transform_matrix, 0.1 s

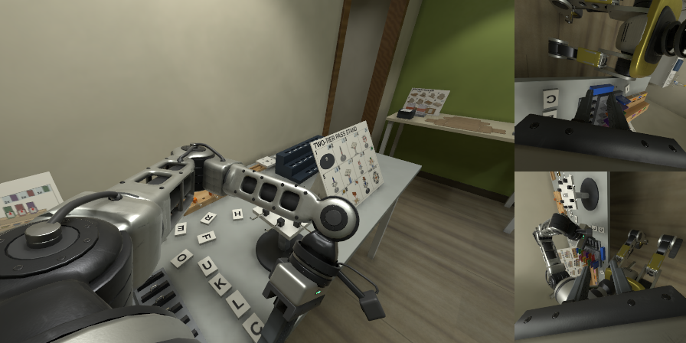R 305 -107 1131, -17 68 -71, 18 -68 -71, 36. L 207 158 908, -64 -1 -76, -77 0 64, 26. Base. Head 48 29. Camera 102 68 1274, 58 65 -49, 74 -67 0
right matrix: 0.968 0.178 -0.175 0.305 0.250 -0.685 0.685 -0.107 0.002 -0.707 -0.708 1.131; gripper: 0.036
left matrix: 0.010 -0.765 -0.644 0.207 -1.000 -0.001 -0.014 0.158 0.011 0.644 -0.765 0.908; gripper: 0.026
base: 0.000 0.000 0.000
head: 0.839 0.507

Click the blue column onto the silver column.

right matrix: 0.969 0.178 -0.173 0.304 0.248 -0.684 0.686 -0.107 0.004 -0.708 -0.707 1.132
left matrix: 0.011 -0.766 -0.643 0.206 -1.000 -0.002 -0.015 0.158 0.010 0.643 -0.766 0.908
base: -0.025 0.000 0.000
